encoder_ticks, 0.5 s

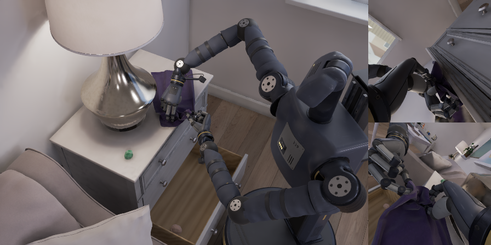R joints 41 99 -69 98 -20 44 80, 412 -441 758, 21 21 -95, 54 79 29, 20, tips 15 33 123, 25 67 126, 7 67 125, -10 41 63, -21 38 58. L joints 55 -16 -98 71 12 6 -55, 340 -413 773, 50 -86 5, 85 50 18, 0, tips 13 -40 125, 24 -48 125, 6 -50 127, -10 -43 56, -22 -42 51. Torso joints 532. Camera 692 661 2007, -19 -63 -75, -96 28 1
2512,3173,1262,3168,1816,2554,2963,20,15,33,123,25,67,126,7,67,125,-10,41,63,-21,38,58,2671,1861,931,2851,2184,2120,1419,0,13,-40,125,24,-48,125,6,-50,127,-10,-43,56,-22,-42,51,532

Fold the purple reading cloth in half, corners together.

2511,3170,1263,3166,1814,2554,2965,43,15,12,125,23,71,125,6,71,126,-10,40,66,-21,39,59,2671,1859,930,2848,2185,2121,1420,0,20,-74,106,18,-31,117,4,-30,115,-10,-44,56,-21,-42,51,532
